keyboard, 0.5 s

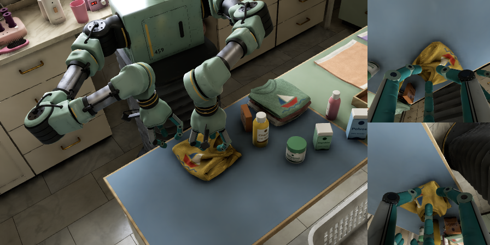R -148 797 753, 20 98 -2, 51 -9 85, 37, tips 0 -26 147, 23 13 146, -23 13 147. L -15 756 680, 2 99 11, -93 6 -37, 35, tips 0 26 147, 22 -12 146, -22 -12 146. Base. Camera 1704, -9 70 71, 99 12 0

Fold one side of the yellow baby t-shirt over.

R> d12 f11 w8 i1 e6 l1 L> a19 f37 s18 e2
